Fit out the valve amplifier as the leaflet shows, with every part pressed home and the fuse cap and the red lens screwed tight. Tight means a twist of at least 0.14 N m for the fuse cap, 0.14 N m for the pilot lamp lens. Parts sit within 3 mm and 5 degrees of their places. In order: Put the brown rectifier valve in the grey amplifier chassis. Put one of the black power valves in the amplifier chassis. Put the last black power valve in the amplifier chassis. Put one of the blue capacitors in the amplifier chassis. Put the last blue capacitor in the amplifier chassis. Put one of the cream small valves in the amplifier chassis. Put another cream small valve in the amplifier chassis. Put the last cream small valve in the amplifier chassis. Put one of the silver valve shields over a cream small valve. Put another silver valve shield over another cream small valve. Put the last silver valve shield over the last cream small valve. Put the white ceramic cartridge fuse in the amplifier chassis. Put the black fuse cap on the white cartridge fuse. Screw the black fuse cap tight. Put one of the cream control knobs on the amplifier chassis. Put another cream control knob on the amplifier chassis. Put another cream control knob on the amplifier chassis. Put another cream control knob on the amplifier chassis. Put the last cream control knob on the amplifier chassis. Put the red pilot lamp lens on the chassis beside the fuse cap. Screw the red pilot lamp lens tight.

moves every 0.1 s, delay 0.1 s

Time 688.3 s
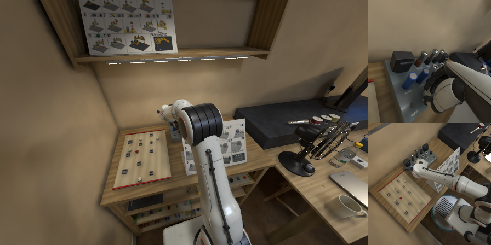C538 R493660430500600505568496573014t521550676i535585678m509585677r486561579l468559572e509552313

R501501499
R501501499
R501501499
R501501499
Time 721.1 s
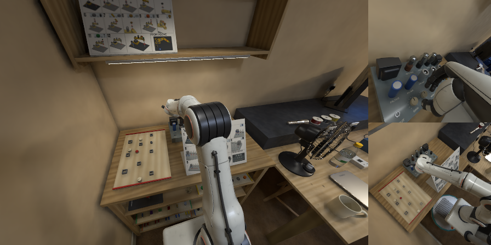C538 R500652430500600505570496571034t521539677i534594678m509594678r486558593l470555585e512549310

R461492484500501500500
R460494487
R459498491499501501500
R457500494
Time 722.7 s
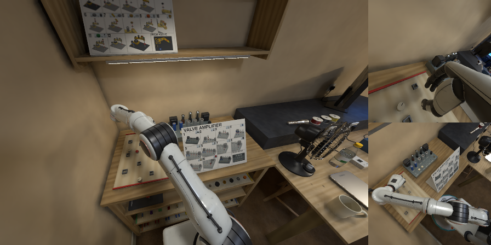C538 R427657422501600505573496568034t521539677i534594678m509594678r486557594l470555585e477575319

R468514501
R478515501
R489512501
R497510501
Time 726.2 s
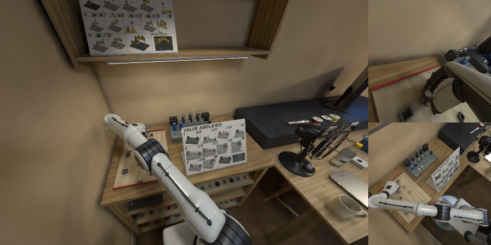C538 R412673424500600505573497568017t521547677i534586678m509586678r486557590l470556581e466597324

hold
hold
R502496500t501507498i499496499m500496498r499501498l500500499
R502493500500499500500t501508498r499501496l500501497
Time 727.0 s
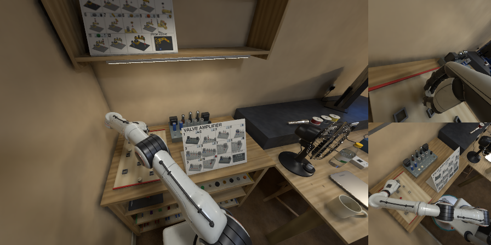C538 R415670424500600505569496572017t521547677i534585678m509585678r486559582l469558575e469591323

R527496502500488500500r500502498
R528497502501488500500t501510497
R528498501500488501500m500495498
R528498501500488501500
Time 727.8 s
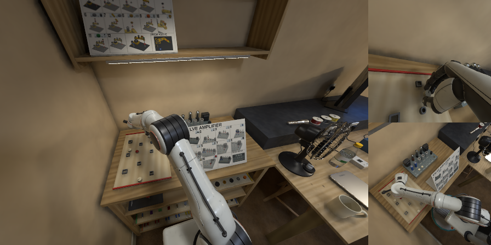C538 R436669426499600504540497592016t521548676i534585678m509585678r486561580l469559573e488564317

R522505499501491500500
R516508498500494500500
R509508498
R504506499
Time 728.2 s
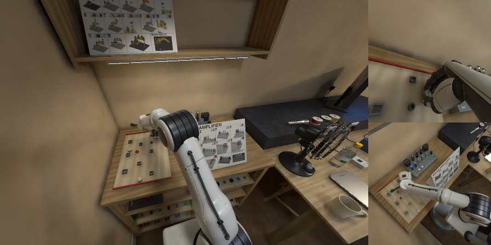C538 R445672426498600504525496597016t521548676i534585678m509585678r486561580l469559573e494559315

hold
hold
hold
Rt500505499i500497499m500497499
Rt500499500i500499500m500499500
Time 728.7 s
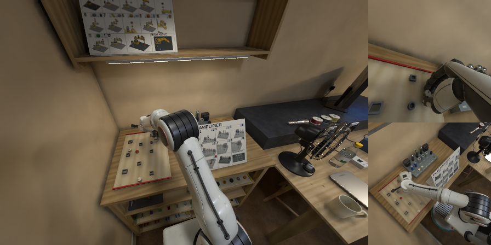C538 R446673426498600504526496597016t521548676i534585678m509585678r486561580l469559573e494559316

Ri500501500m500501500
Rt500499500i500502500m500502500
Rt500499500i500503500m500503500
Rt500498500i500503500m500503500
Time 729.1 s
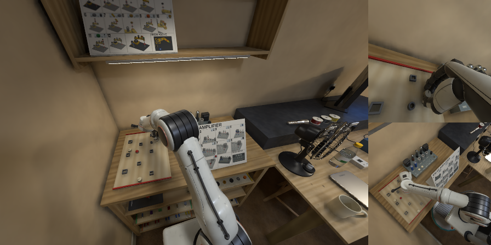C538 R446673426499600504526496597019t521546677i534586678m509586678r486561580l469559573e494559316

Rt500494500i500507500m500506500r500497504l500499502
Ri500505500r500496505l501497508
Rr500498509l500499506
Ri500501500r500499507l501499503
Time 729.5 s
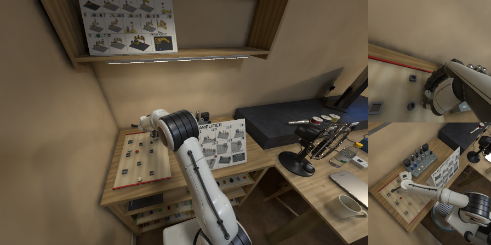C538 R446673426499600504526496597030t521541677i534593678m509592678r486558583l469557576e494559316

Rr500500504l501500502
Rr500500503l501500502
Rr500500503l500500502
Rr500500503l500500502
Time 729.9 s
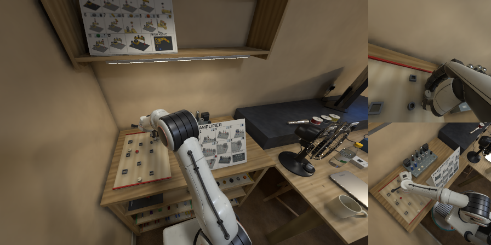C538 R446673426499600504526496597033t521540677i534593678m509593678r486557590l469557580e494559316

Rr500500502l500500502
R501499499500502501500l501500502
R501499499500505501500r500500501
R501499500500508500500l501499501
R501498500500511500500l500499501
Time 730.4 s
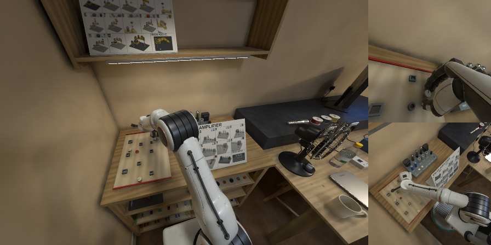C538 R446673426498600504529497596033t521540677i534593678m509593678r486557593l470556583e494559316

R501498500500513500500l500499501
R501498500500514499500
R501499500500515499500
R500499499500515500500
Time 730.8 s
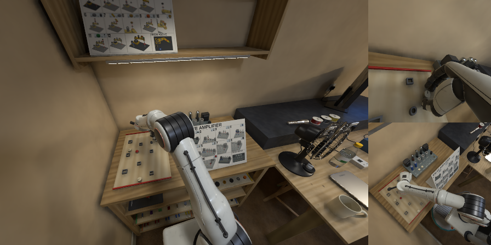C538 R446673426499600505547496588033t521540677i534594678m509593678r486557594l470555584e490562317

R500498499500515500500
R501498500500515499500
R501499500500515499500
R501500500500514500500
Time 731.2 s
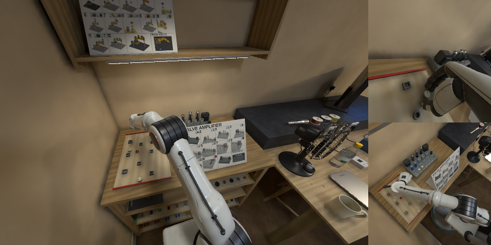C538 R446673427500600505566496575033t521540677i534594678m509593678r486557594l470555584e486568320

R501500500500515500500
R501500500500515500500
R500500499499515500500
R501499499499515500500
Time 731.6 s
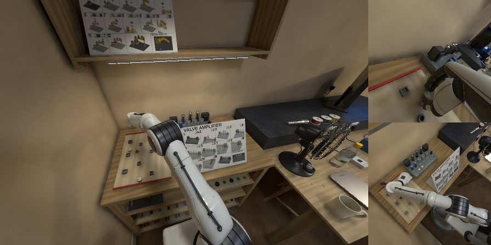C538 R446673427501600505581496558033t521540677i534594678m509593678r486557594l470555584e482574323

R501499500500514500500
R501500500500513500500
R501500499500512500500
R501500499499509500500
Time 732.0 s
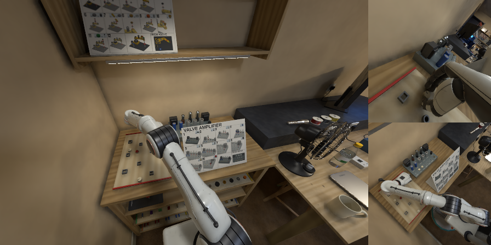C538 R446673427502600505592497539033t521540677i534594678m509593678r486557594l470555584e479583327

R501499499499506500500
R501499500500503499500
hold
R501500499500500500500
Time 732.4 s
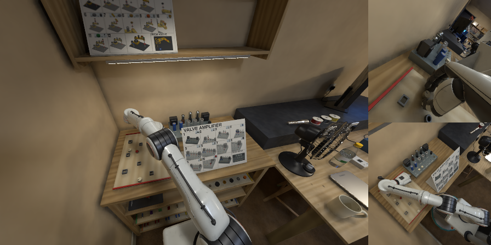C538 R446673427503600504595496529033t521540677i534594678m509593678r486557594l470555584e477589329

hold
hold
hold
R500499500500502501500
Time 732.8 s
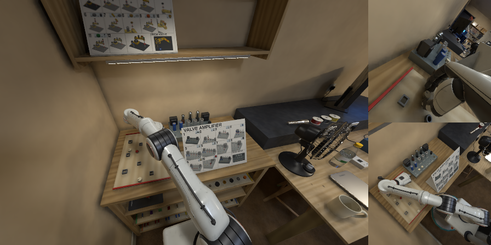C538 R446673427503600504595496529033t521540677i534594678m509593678r486557594l470555584e477589329

R500499500500504501500
hold
R501499499500501500500
hold
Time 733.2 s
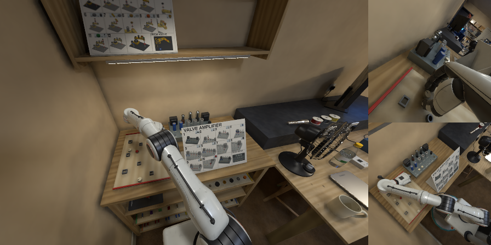C538 R446673427502600504597497526033t521540677i534594678m509593678r486557594l470555584e477591330

hold
Rt500503500i500497500m500497500
Rt500506500i500495500m500494500
Ri500495500
Rt500505500i500495500m500494500
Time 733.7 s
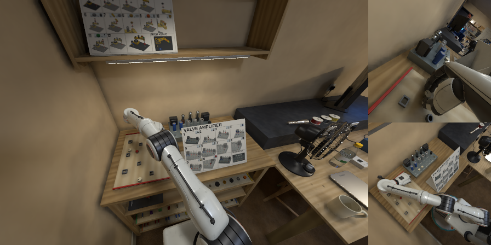C538 R446673427503600504597497526025t521544677i534590678m509589678r486557594l470555584e477591330

Rt500505500i500495500m500494500
Rt500505500i500495500m500494500
Rt500500499i500495500m500500499
Rt500504499i499499500m500497499
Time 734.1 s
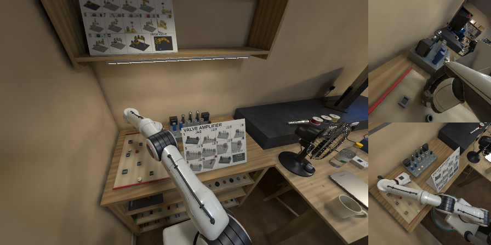C538 R446673427503600504597497526018t521546678i534585678m509585679r486557594l470555584e477591330

Rt501508498i499498499m499496498r500500497l500501498
Rt501507499i499500499r500500496l501500496
Ri500499499r500500496l501501496
Rr500500496l501501497
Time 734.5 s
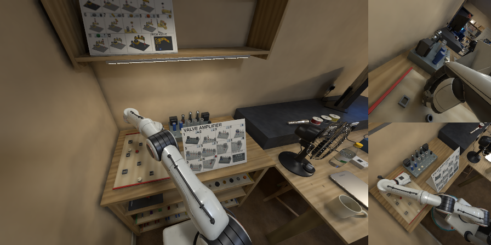C538 R446673427503600504597497526017t522547677i534585678m509585678r486557591l470556582e477591330

Rt500505499r500501497l500501497
Rt500507498i499497499
R502498500t500514496i499493498m500493497r500501498
R502496500t501522493i498490497m500489496r499501497l500501498
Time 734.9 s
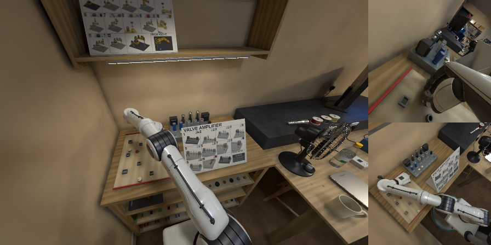C538 R446673427503600504597497526017t522547677i534585678m509585678r486558587l470557578e477591330

R501494500t501524492i498489497m500488495r499501496l500501497
R501493499r500501496l500501497
R501491499r500501496l500501497
R503488499i498489496r500501497l500501497
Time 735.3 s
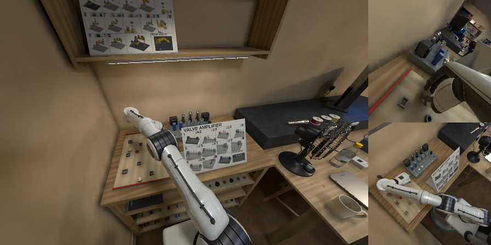C538 R446671427503600504597497526015t521548677i534584678m509585678r486559583l469558575e477591330

R509481498500497500500r500501497
R518475496500494500500
R527471494500491500500t502525491m499487494r499502499
R533471493500488500500t503528490i498488495m499485493
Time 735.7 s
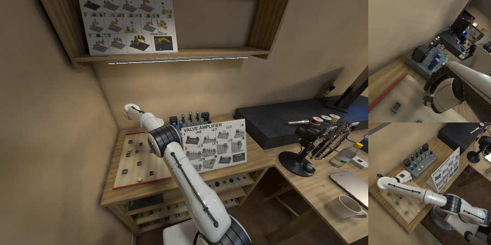C538 R449664426502600504595496530015t521548677i534584678m509585678r486560580l469559572e480582327

R537472494500487500500t503531489i497486495m499484493
R539477495500488500500t503532488i497485495
R542484497500488500500m499483492
R545490499500487500500
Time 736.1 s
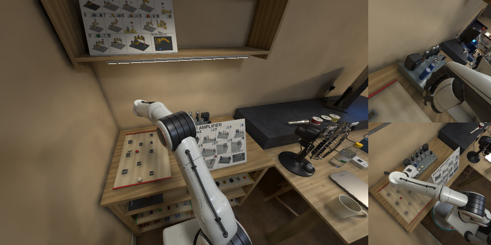C538 R466653424501600504587497549014t521549676i534584678m509584678r485561580l469559572e493562318

R546492500500487499500
R546494500500488499500
R545496504501490500500
R545498508501493500500
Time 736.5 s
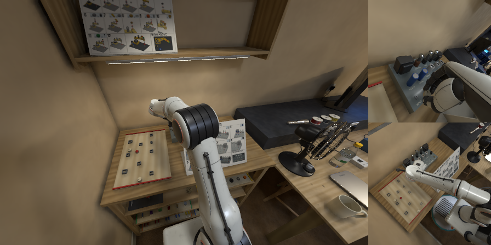C538 R486650424500600504575497566014t521549676i534584678m509584678r485561580l469559572e505550310

R543500512500495500500
R543501514500495500500
R542503514501495499500
R541505514501496499500
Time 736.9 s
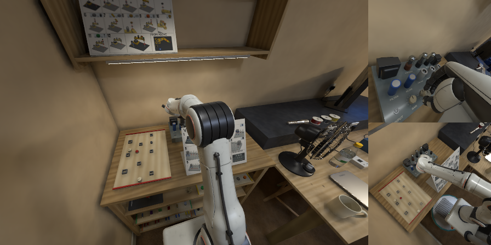C538 R504651430500600504569498572014t521549676i534584678m509584678r485561580l469559572e514548308

R532510514501497500500
R521514512
R511514508
R504510503
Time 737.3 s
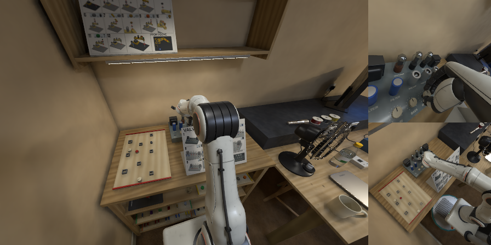C538 R516656436499600504566498575014t521549676i534584678m509584678r485561580l469559572e518549312

R500505500
Rt502525491i497488495m499487494r500500499l500501499
Rt501522493i498489496m499488495
Rl501500500
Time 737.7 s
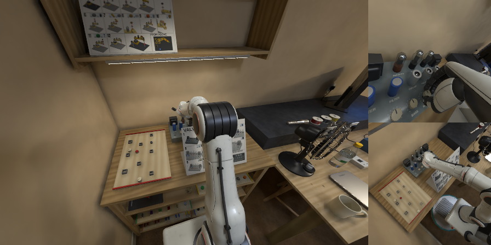C538 R517658436500600505566497575014t521549677i534584678m508584678r485561579l468560572e518550314

Rm500488495
hold
hold
hold
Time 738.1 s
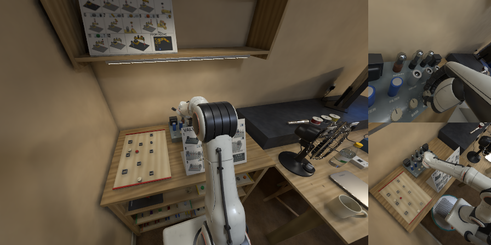C538 R517658436500600505566497575014t521548677i534583678m509584678r485561579l469559572e518550314

R500500499
R499500498
R498500498500499500500
R498500498
hold
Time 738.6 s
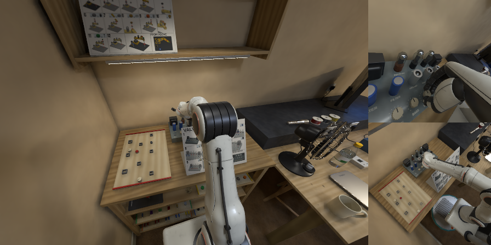C538 R516658436500600505566497575014t521548677i534583678m509584678r485561579l469559572e518550313

R500501499
R501501500
R501501500
R501500499
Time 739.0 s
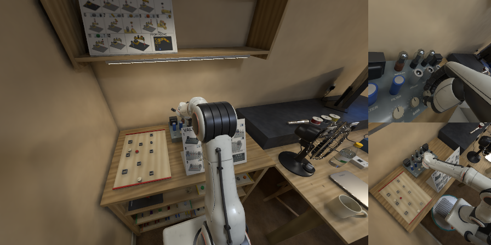C538 R516659436500600505566497575014t521548677i534583678m509584678r485561579l469559572e518550314

R500501499
hold
R500501499
R500502499t503526491i497488496m499487494
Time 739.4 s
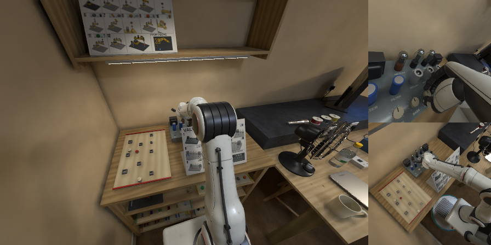C538 R514659437500600505566497575014t521548677i534583678m509584678r485561579l469559572e516550315

R500503499t503529489i497486495m499485493
R500499499t503532488i496485495m499484493
Ri497485494m500484493
hold
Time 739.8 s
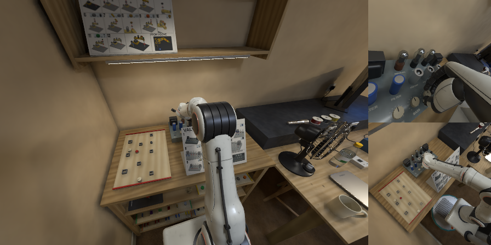C538 R516660436500600505566497575014t521549676i534584678m508584678r485561579l469559572e518550314

Ri497484494
hold
hold
hold
R500500499500501500500
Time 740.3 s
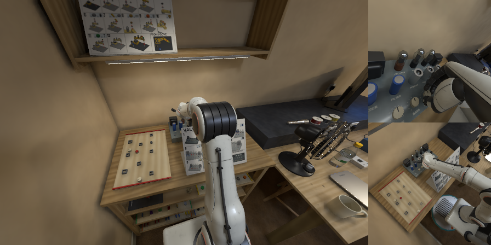C538 R516660436500600505566497575014t521549676i534583678m509584678r485561579l469559572e518550314

R500502499500502500500
R500504499500502500500
R500505499500502500500
R500504499
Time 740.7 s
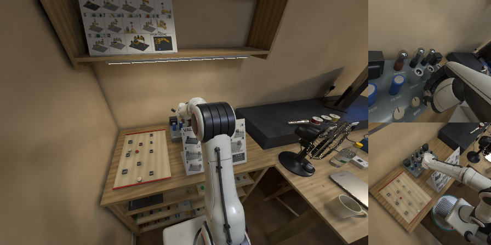C538 R515661437500600505568497574014t521549676i534583678m509584678r485561579l469559572e516551316

R500503499
R500504499
hold
hold
hold
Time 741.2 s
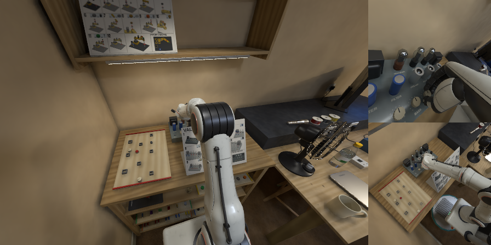C538 R517663437500600505568496574014t521549676i534583678m509584678r485561579l469559572e518553316

hold
hold
hold
R500502499
R500500499
hold
hold
hold
hold
hold
hold
R500500499
Rt505531488
hold
hold
hold
hold
R500499499
hold
hold
hold
hold
hold
hold
R500498499
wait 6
Rt502516495i498492497m500492496
R500498499500501500500t500501500i500499500m500499500l500500501
Rt500499500i500501500m500501500l500500501
R499497499500501500500t500499500i500501500m500501500l501500500
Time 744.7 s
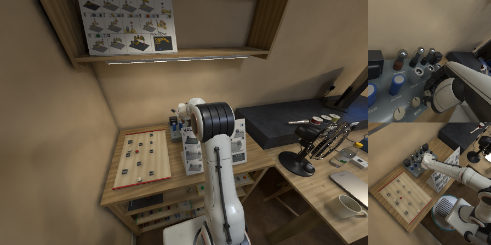C538 R516661436500600505569496573016t521548677i534585678m509586679r485561579l468559572e517551315

R500496499500502500500t500499499i500502499m500501499l501500500
R500495499
R500493499500501500500t500499500m500500499
R501491499
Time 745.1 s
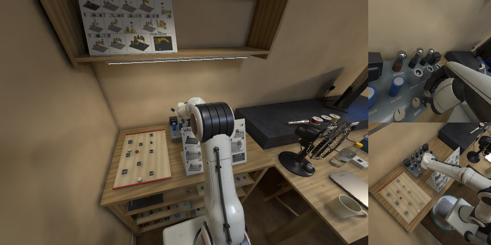C538 R514660437500600505570496571020t521546676i534587677m509588678r485561579l469559572e515551316

R501491498i500499500
R501492498i499500501r500498506l501497504
R501494499r500498505l502496505
Rt501500500r500497509l500499506
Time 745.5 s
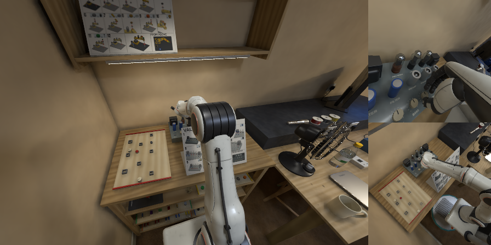C538 R514657436500600505570496571020t521546677i534587678m509587678r486560582l469557574e516550315

Rr500499506l501499504
R500499499r500500505
Rr500500503l501500502
Rr500500503l500500502
Rr500500503l500500502
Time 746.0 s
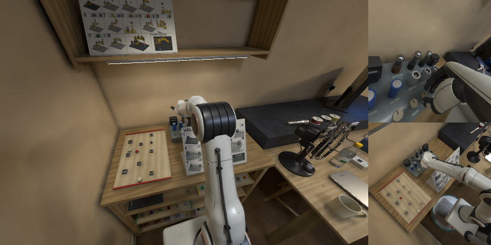C538 R516656436500600504570497571020t521546677i534587678m509587678r486558590l470556580e517550314

R500499499r500500502l500500502
Rr500499502l501500503
hold
hold
R500495498t500495500i500506500m500505500
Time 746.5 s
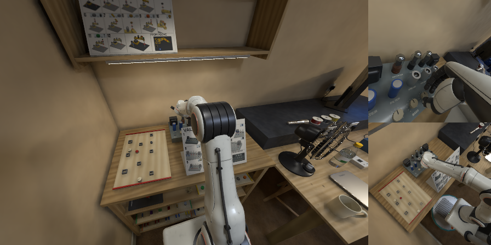C538 R516656435501600504570496571020t521546677i534587678m509587678r486557594l470556584e517550314

R498490495
R490487491
R479488488i500501500
R468490486500501500500
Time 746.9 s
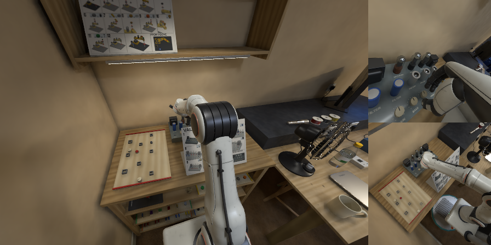C538 R511652434500600505570496571030t521541677i534593678m509592678r486557594l470556584e515549312

R461490485
R459492483500500500500
R459493483500499501500
R458496483500495501500
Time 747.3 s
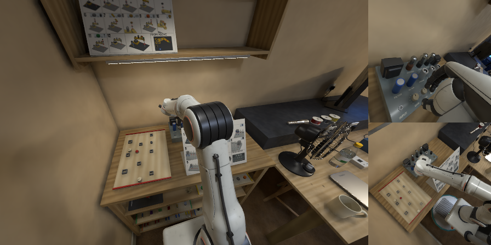C538 R496649427501600506571495571030t521541677i534593678m509592678r486557594l470556584e512547307

R457498484499491500500
R457501484499488500500
R458503485499487501500
R458505485499486501500
